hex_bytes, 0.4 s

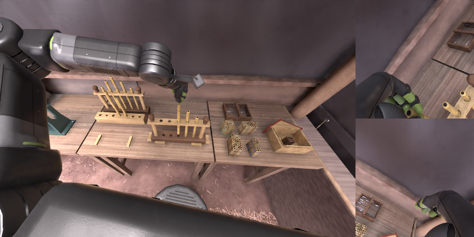R 461 41 270, 0 100 1, 17 0 98, 96, tips 15 -12 123, 21 106 124, 4 106 125, -13 107 122, -28 104 102. L 7 335 353, -1 100 0, -44 0 -90, 2, tips 17 -42 124, 22 -56 123, 4 -62 123, -13 -71 122, -28 -73 109. Base. Head 10 52. Camera 672, 0 79 61, 100 0 0

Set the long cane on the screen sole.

8008008008008008000008008008008008008008008008008008008008008008007FE7FB9AC800800800FFF800800800800800800800800800800800800800800800800800800800800
